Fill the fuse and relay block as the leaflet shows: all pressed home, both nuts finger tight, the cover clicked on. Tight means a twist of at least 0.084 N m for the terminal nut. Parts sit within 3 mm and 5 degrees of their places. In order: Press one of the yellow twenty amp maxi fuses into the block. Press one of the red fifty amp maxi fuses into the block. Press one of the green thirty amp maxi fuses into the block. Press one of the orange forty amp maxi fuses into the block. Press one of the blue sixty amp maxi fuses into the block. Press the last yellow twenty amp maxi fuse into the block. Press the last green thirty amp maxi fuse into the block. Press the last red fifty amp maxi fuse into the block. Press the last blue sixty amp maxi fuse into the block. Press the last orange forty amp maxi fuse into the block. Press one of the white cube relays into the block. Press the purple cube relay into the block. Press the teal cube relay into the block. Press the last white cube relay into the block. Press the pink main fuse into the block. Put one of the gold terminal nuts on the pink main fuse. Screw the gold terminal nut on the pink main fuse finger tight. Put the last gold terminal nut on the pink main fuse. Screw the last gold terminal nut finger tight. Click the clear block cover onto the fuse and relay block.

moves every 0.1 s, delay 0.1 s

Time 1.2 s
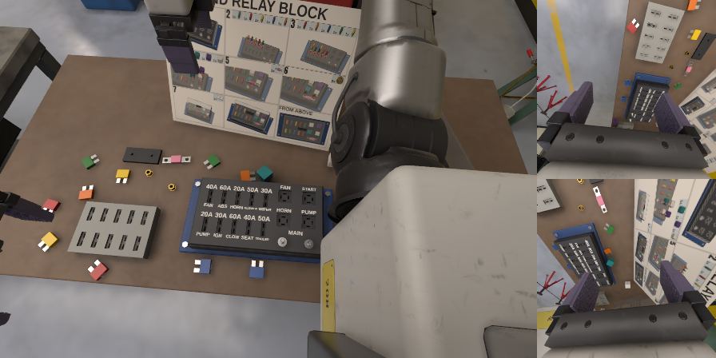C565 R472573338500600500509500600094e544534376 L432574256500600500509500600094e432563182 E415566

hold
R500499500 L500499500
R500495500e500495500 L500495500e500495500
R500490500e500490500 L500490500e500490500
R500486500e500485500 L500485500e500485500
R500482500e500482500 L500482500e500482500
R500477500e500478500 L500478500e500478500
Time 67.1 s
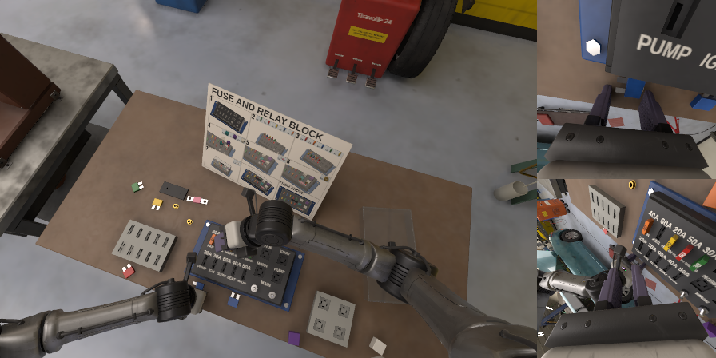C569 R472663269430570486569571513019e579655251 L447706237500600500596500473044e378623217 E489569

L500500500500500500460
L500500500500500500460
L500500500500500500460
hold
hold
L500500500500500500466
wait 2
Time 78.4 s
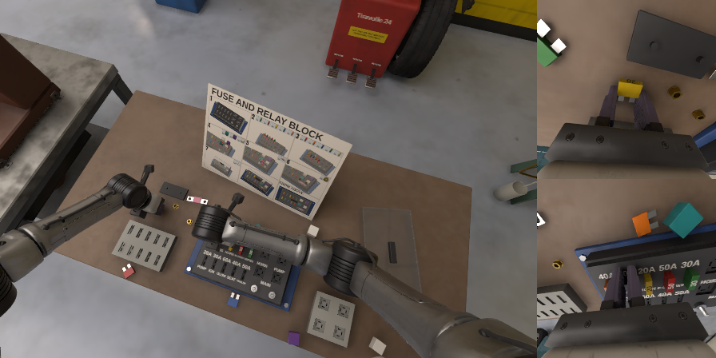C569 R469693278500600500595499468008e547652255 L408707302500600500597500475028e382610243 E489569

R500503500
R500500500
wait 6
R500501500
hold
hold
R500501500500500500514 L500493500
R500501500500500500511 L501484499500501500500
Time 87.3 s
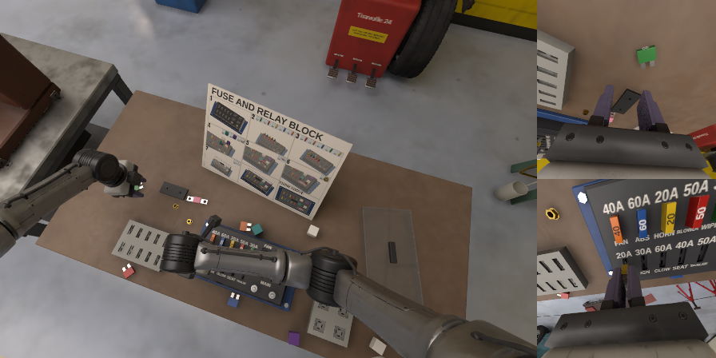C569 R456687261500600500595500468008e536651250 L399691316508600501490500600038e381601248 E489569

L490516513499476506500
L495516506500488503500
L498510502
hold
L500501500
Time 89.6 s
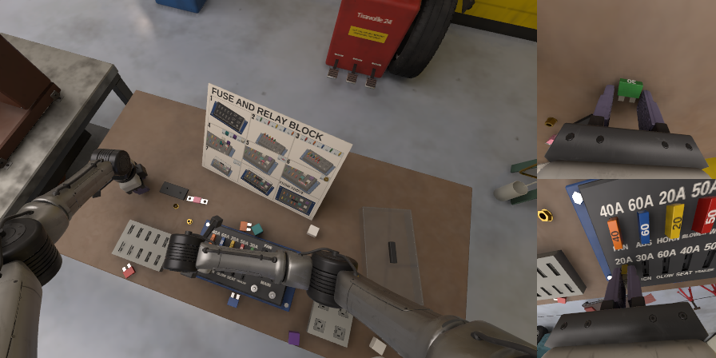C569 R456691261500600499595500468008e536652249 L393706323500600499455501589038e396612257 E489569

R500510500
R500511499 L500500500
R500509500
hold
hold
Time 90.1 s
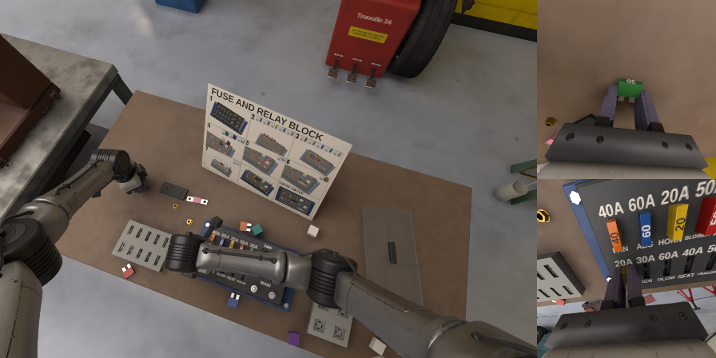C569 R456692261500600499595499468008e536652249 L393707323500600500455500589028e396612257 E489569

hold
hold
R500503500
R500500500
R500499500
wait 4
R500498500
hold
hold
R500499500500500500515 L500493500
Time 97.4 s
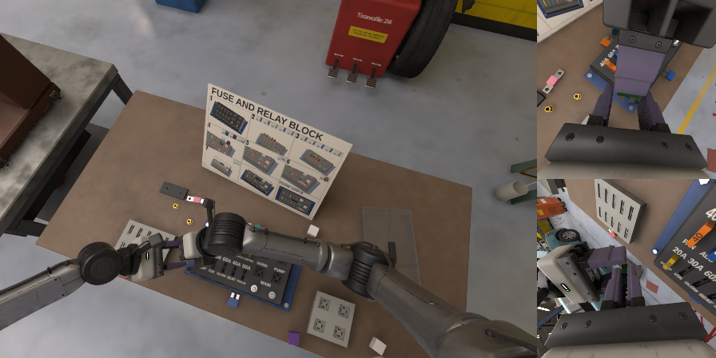C569 R448670264431571486570570515008e558654253 L445675263570570514520500402040e362598210 E489569

R514501501498503495500 L489492498499500501504
R518506497497509484500 L477493495497498505500
R519512493495515472500 L467499492494495509500
R517516490495520464500e472498498 L455511488490492515500
R517519489497523461500e466496497 L448523487488489521500
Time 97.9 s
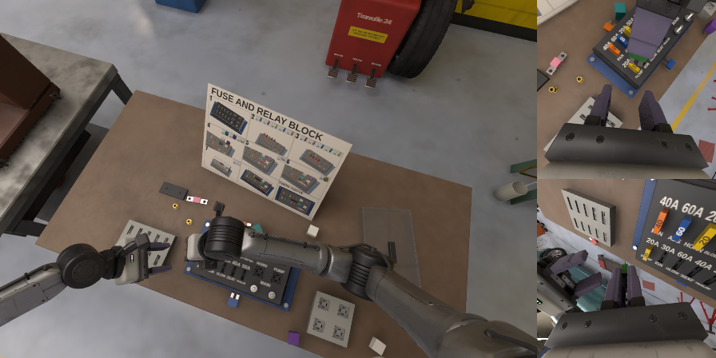C569 R457674262458590491591542495008e554655252 L431674260559580512526495404044e359592203 E489569

R516521490501523463500 L444529487487486525500
R514523491503520469500 L442530486487485526500
R509523494502513480500 L441530485489484526500
R505520498501506491500 L444529486491484526500
R502512500 L454526489493487522500e501504503
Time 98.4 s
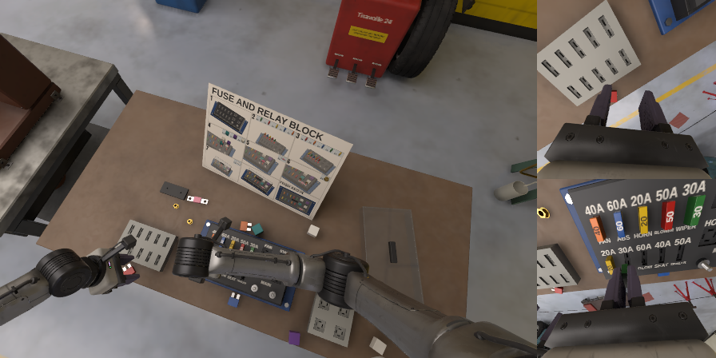C569 R463685258499600499595500469008e543654249 L405687254521598505551493414044e359590201 E489569

L465524491496490517500e502506507
L479520495498494510500e503509507
L491516498499497505500
L498509499
hold
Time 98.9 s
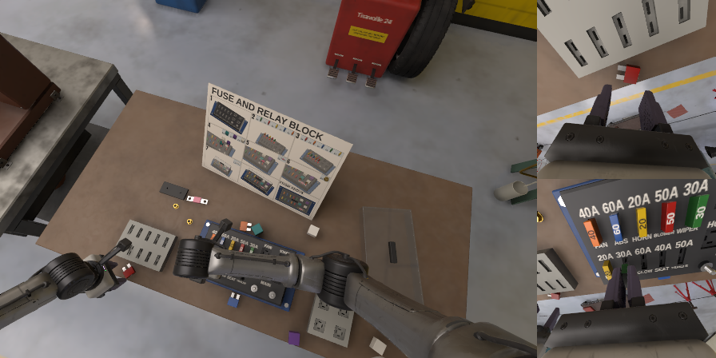C569 R463687258500600500595500468008e543654248 L392698250500600500563500422044e360593202 E489569

hold
hold
hold
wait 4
R500504500 L500505501
R500509500 L499510502
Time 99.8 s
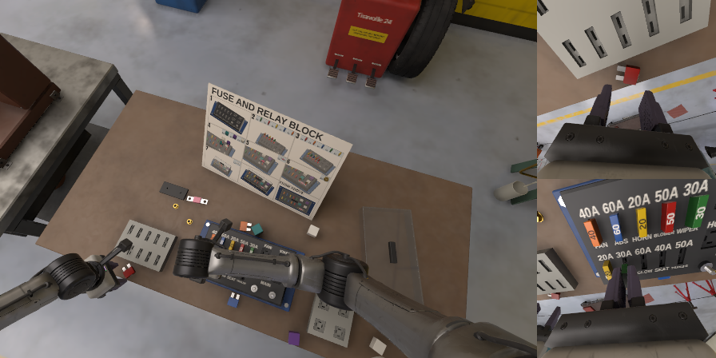C569 R463687258500600500595500468008e543654248 L392698250500600500563500422044e360593203 E489569

R501511500501500500500 L499515502500499499500
R501510500 L500516501
R500506500 L500515500
L500512500
hold
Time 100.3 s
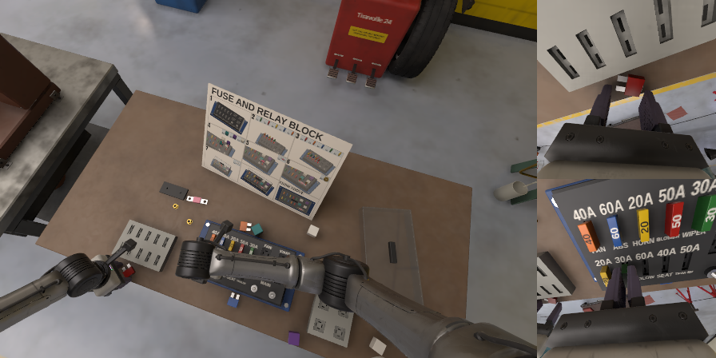C569 R463690258500600501595500468008e543654247 L392706251500600500563500423044e362598205 E489569

L500502499
hold
hold
R500505500 L500500500500500500460
R500508500 L500500500500500500460
R500510500 L499500500500500500460
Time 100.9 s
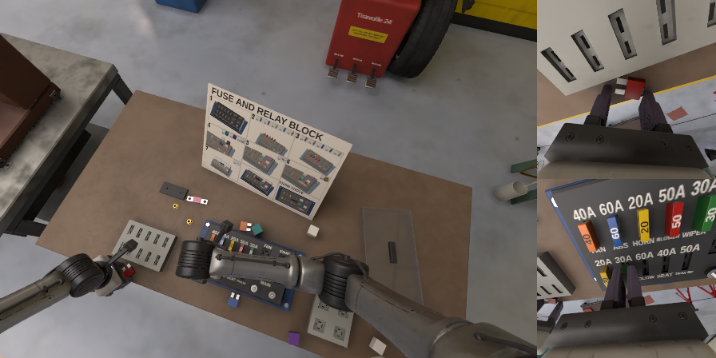C569 R463691258500600500595500468008e543654247 L392707251500600500563500423044e362599206 E489569

R500512500
R500509500 L500500499500500500462
hold
hold
hold
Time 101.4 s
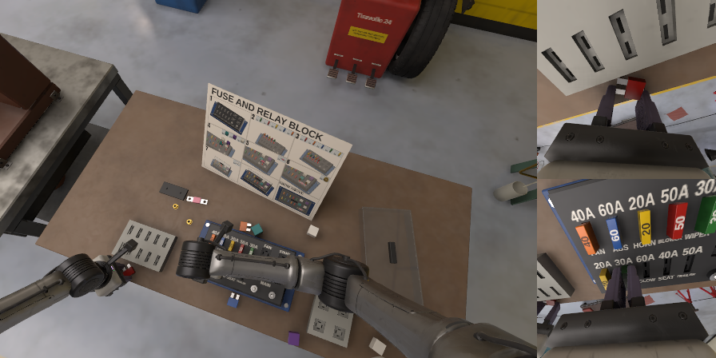C569 R463692258500600500595500468008e543654247 L392707251500600500563500423033e362599206 E489569

hold
hold
R500510500
R500511500
hold
hold
R500509500
R500506500
R500503500
R500500500
R500499500
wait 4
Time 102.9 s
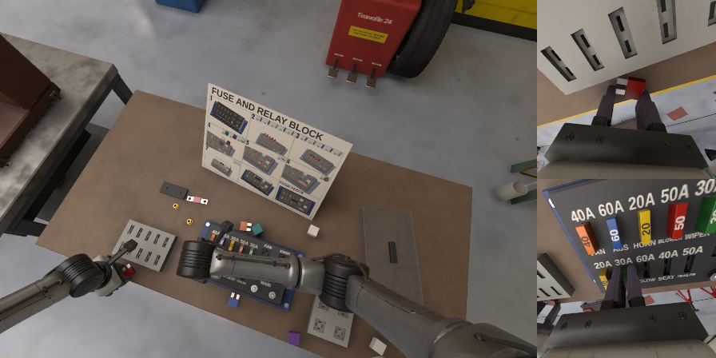C569 R463692258500600501595500468008e543654247 L392706251500600500563500423033e362598206 E489569

hold
R500498500
hold
hold
R500498500500500500514
R500498500500500500511
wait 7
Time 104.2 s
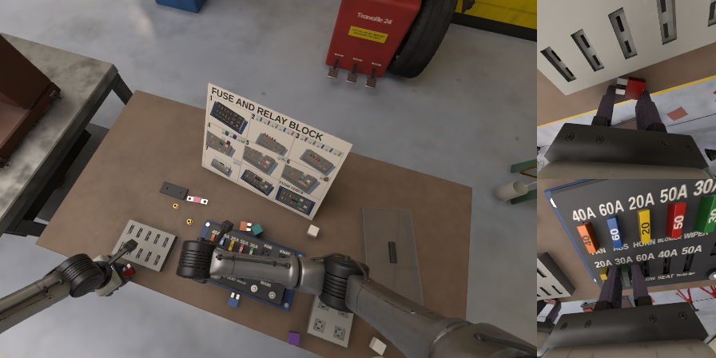C569 R463691258500600501595500468019e543654247 L392707251500600500563500423033e362599206 E489569

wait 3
L500496500
L500488500
R500497500 L504477501500497498500
R500492500e500498505 L513467503500492495500
R499484502499498503500 L530464505500484488500
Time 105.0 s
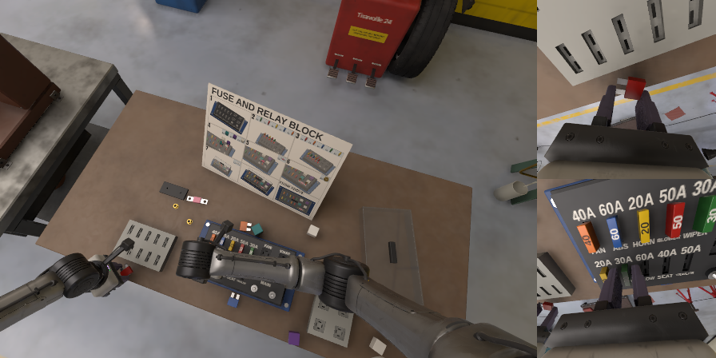C569 R463690258500600500595500468019e543654247 L393700251502600501566499425033e361596204 E489569

R496476505498494509500 L549468507500475481500
R493472508498489517500 L562473508499468475500
R490471513498484525500 L567474508496466472500e501502503
R487471516500480530500 L567474508492466471500
R486471517502480533500 L566473510489468471500
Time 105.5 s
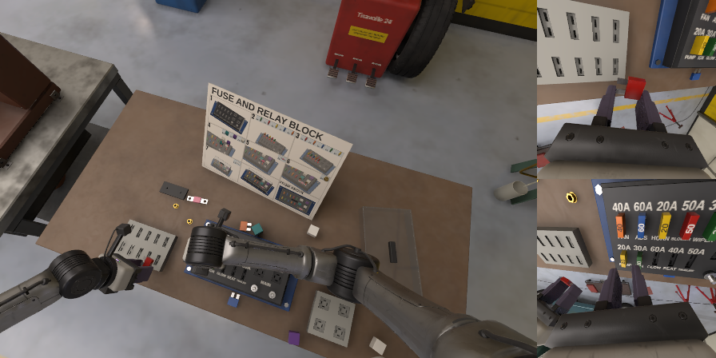C569 R458676263467594494594532489019e551654253 L424683255542591508588462471033e360593202 E489569

R487473515503482532500 L561476508488472473500
R490476512504485528500 L552479507488477477500
R492482510504490521500 L539484505490483482500
R494488507503494514500 L524489504494489488500
R496493503501497508500 L513494501496494493500
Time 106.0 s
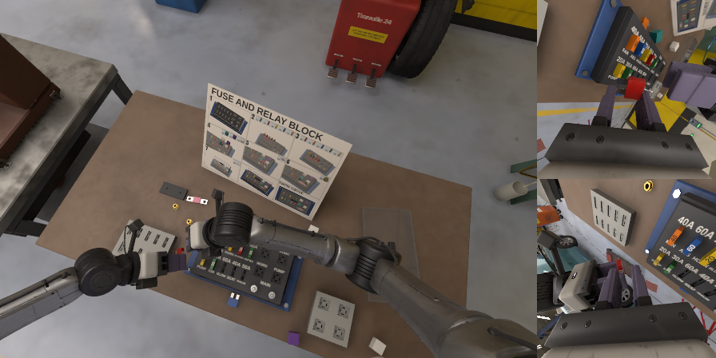C569 R454665269434574488573567512019e560654256 L446673259567573513573432510033e362598205 E489569

hold
hold
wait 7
R500501500500499500500
hold
R500501500
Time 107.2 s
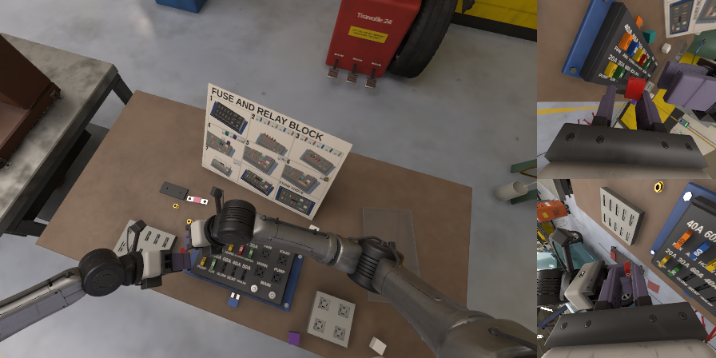C569 R453664270431571486569571514019e562653256 L449672259569571514569429514033e362599206 E489569

hold
hold
R494506499
R488512498
R484515497
R486514498 L500500500
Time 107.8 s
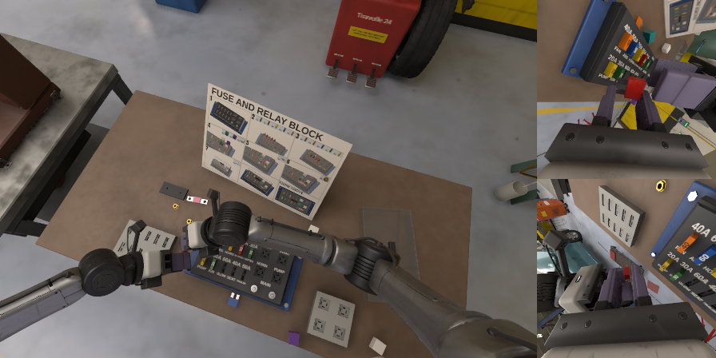C569 R449669269431571486569571514019e558654255 L448672259569571514569429514033e362600206 E489569

R492509499
hold
R500500500
R500499500500500500481
hold
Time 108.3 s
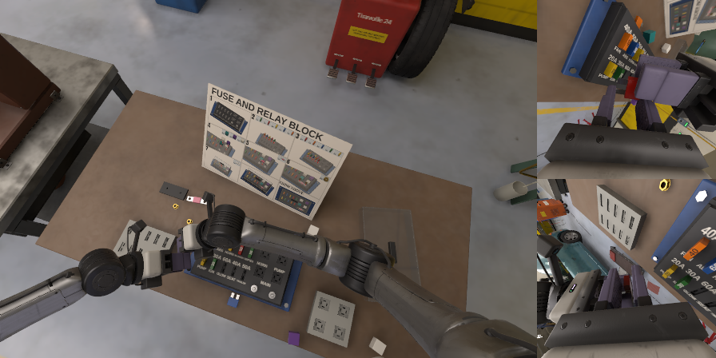C569 R447671269431571486569571514019e557654254 L449672259569571514569429514033e362600206 E489569

hold
hold
hold
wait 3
L500500500500500500514
L500500500500500500512
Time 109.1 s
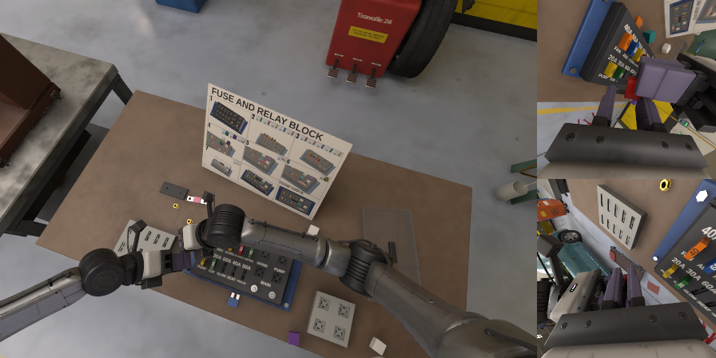C569 R447671269431571486569571514008e557654254 L449672259569571514569429514033e362600206 E489569

hold
hold
hold
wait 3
R506500501500501500500 L495495499
R515500501500502498500e512500503 L491491497502502501500
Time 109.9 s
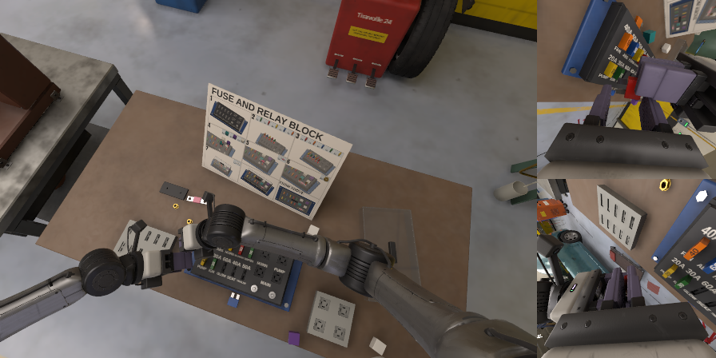C569 R447671269431571486569571514008e557654254 L449672259569571514569429514045e362600206 E489569

R526503496498505490500 L489490493509510504500
R534507491496509481500 L490493490516519509500
R543512484495514472500 L494499488523528512500
R549515480496518466500 L498505486526533515500e499496501
R553516479498521464500 L502507486526536515500
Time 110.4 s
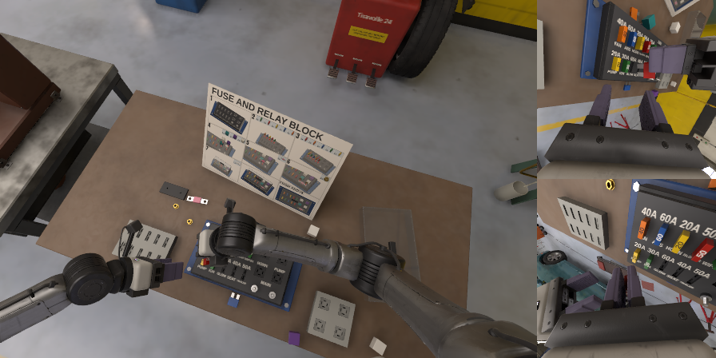C569 R467675263458591493591541495008e563655252 L444670253562578512576445466045e360594202 E489569

R551516480500521466500 L502507487525538515494
R541518483501518472500 L501508487524539515500
R530520487502513479500 L502508487523540515500
R517520493501507488500 L502508487521540514500
R507518498501503495500 L502508487519541514500
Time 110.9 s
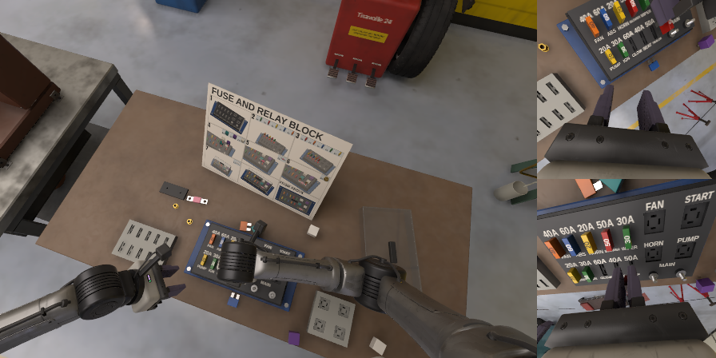C569 R485684256499600500595501469008e564658245 L445674246547588509537490408039e361596205 E489569

R501511500 L501508487518542514500
L501507486517543513500
L502507486515544513500e503503515
L502507486513544513500
L502507487512544513500
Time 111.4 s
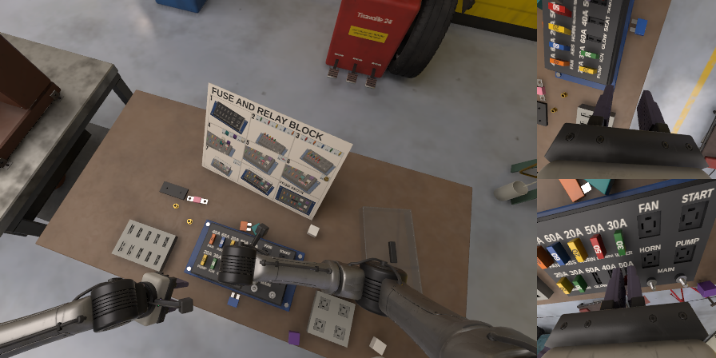C569 R486687256500600501595500468008e565658245 L446677240532595506468517407039e362598209 E489569

L501508486510545512500
L501507486508546512500
L501507487507546512500
L502507487505546511500e511506528
L502507487503546510500e512506528
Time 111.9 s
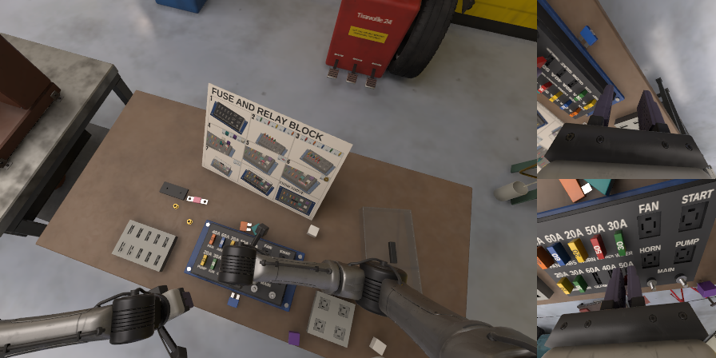C569 R486687256500600501595500468008e565658245 L446681232512599502405513473039e367602221 E489569

L501506488502542509500e511509519
L501505489501537508500e510511513
L501504491500526506500e507510506
L501502496500516504500e504509499
L500501498499508502500e501506496
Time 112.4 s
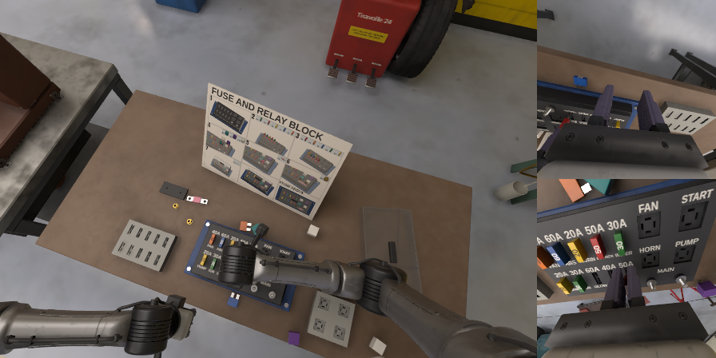C569 R486687256500600501595500468008e565658245 L447684228500600501404500529039e371607227 E489569

hold
L500500500500500500500
L500500500
hold
hold
hold
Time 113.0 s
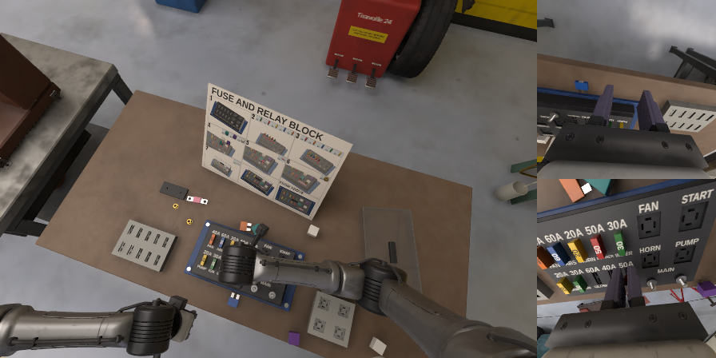C569 R486687256500600501595500468008e565658245 L447684227500600500405500532039e371607226 E489569

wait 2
R500504500499500500500
R501508501e503499502
R501510501
R500509501
R500506499
hold
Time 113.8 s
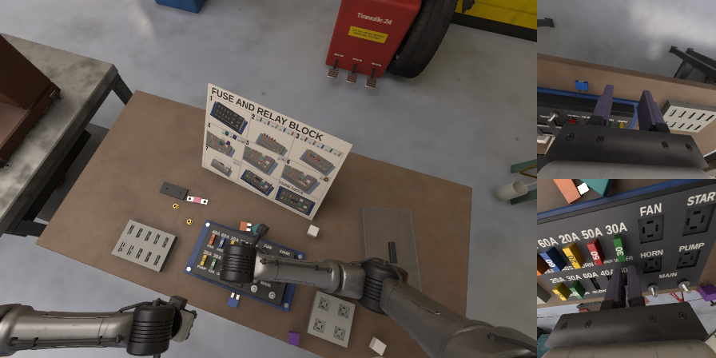C569 R486690256500600500595500468008e565658245 L447684227500600500405500531039e371607226 E489569

hold
hold
R500504500
R500507500
R500509500
R500510499
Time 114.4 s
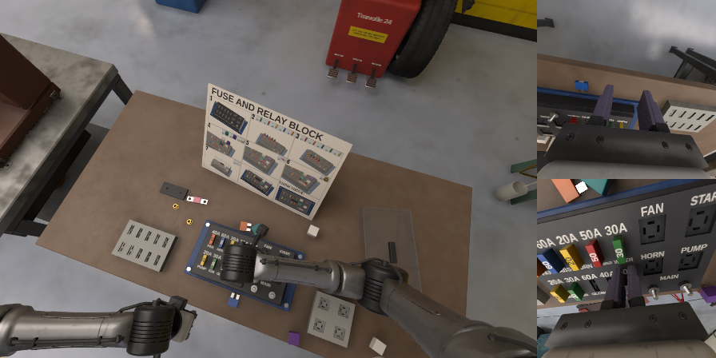C569 R486692256500600499595500468008e566658245 L447684227500600500405500531039e371607226 E489569

R500509499
hold
R500507499501500500500
hold
R500506499
R500503499
R500500499
R500499499
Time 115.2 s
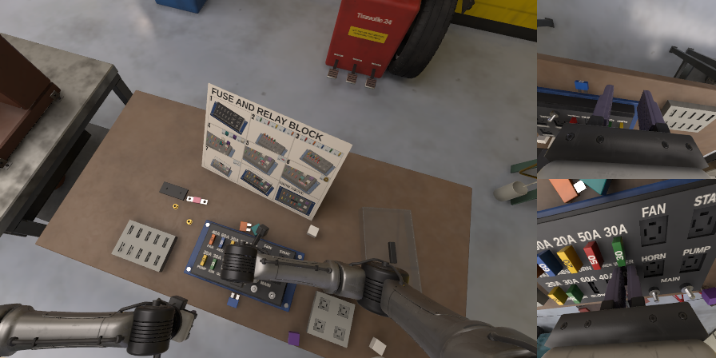C569 R486693256500600499595500468008e566658244 L447684227500600500405500531039e371608226 E489569

hold
hold
R500499500500500500514
R500499500500500500511
hold
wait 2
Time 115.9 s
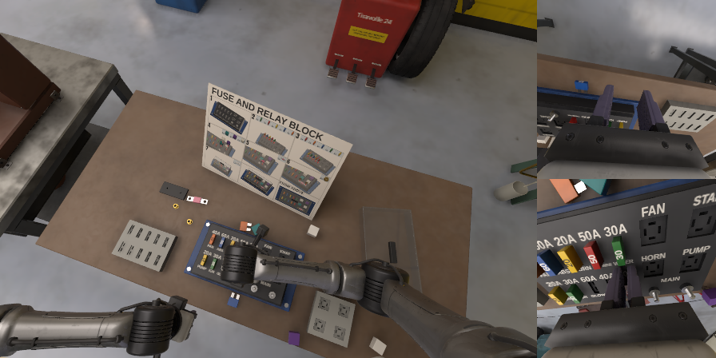C569 R486692256500600500595500468016e566658244 L447684227500600500405500531039e371607226 E489569

hold
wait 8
R500497500
R500491500
R500481502499498503500 L501498501
R499471506498494509500e509496511 L504493501
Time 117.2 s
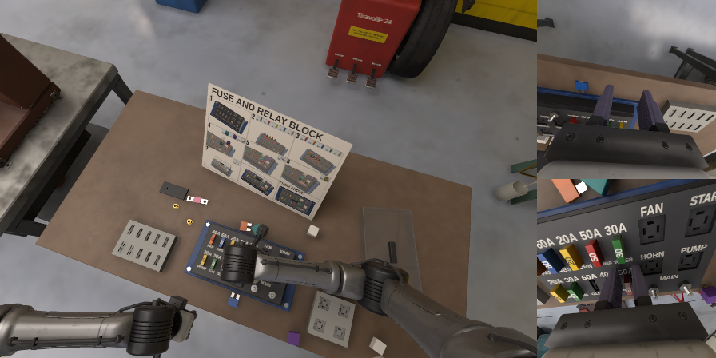C569 R486690256500600500595500469019e566658245 L447684227500600500405500531039e371607227 E489569

R499467512498489517500 L514496503
R499469518498484524500 L528506506
R500472520499481529500 L542517508
R500472521501481532500 L551522510
R499473520503483531500 L551523510
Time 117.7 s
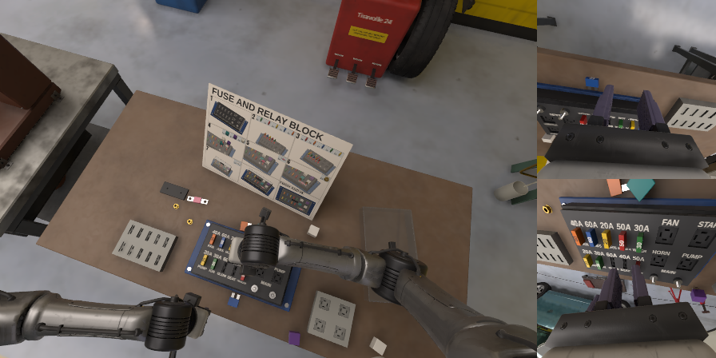C569 R485675262468595493594531489019e577655251 L457686229500600500405500531039e380615234 E489569

R499475519504485528500 L544523508
R499480515504489523500 L530521505
R499486510503493516500 L515518503
R499493505502496509500 L504512501
hold
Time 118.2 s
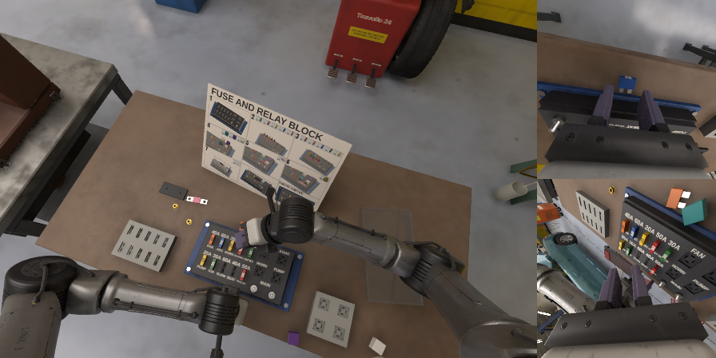C569 R485663271432572486571570513019e592650253 L477698233500600500405500531039e399629243 E489569

L499501500
hold
hold
R500500500
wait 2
L499504500500499500500
L499509500
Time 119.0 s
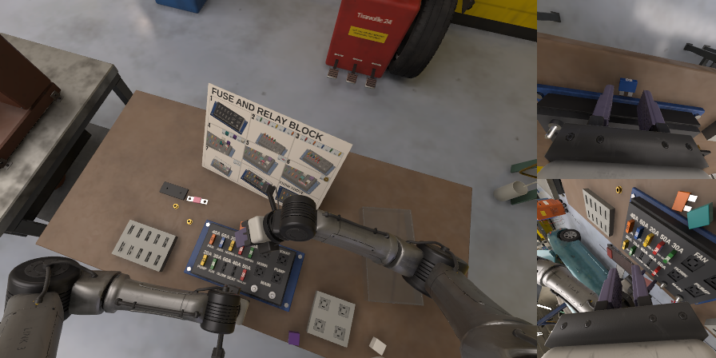C569 R485663271431571486569571514019e592650253 L476699233500600500405500531039e398630243 E489569

L498514500500499500500
L499517500
L499515500
L500511500
L500506500
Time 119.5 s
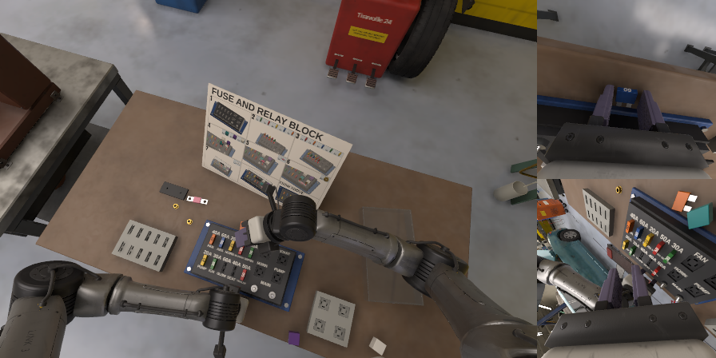C569 R485663271431571486569571514019e592650253 L476706233500600500405500530039e399632241 E489569

hold
hold
L500500500500500500461
hold
hold
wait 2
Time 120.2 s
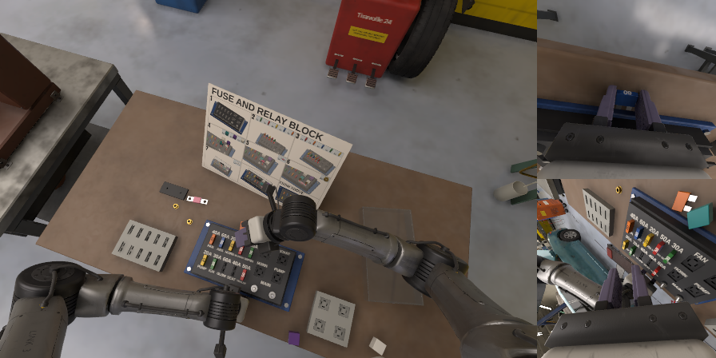C569 R485663271431571486569571514019e592650253 L476707233500600500405500530029e400632241 E489569

hold
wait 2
L499499496
L497498491
L496499489
L497501490500500500515
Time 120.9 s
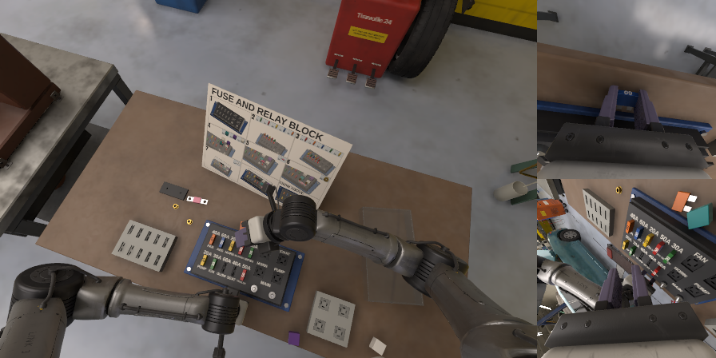C569 R485663271431571486569571514019e592650253 L475706231500600500405500530028e399632240 E489569

L498502494500499500510
hold
L500500500500500500500
hold
hold
L502500505
